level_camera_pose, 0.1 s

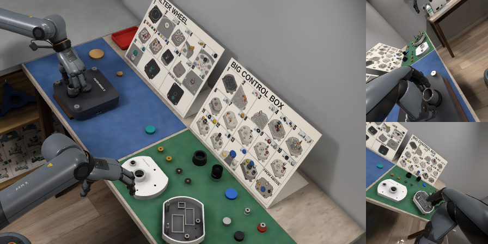R -115 1084 811, 0 100 0, 94 0 35, 96, tips 17 -13 122, 29 106 123, 6 107 125, -18 107 121. L -299 1232 1363, 0 100 0, -72 0 69, 45, tips 16 -16 123, 26 -77 125, 6 -77 124, -13 -40 67. Base. Camera 2180, 6 71 70, 100 -8 0
R471771453500600500594500535096t500500500i500500500m500500500r500500500 L425808591500600500428500569045t500500500i500500500m500500500r500500500 B500500500

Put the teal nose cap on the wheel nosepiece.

L425805591500600500428500570045
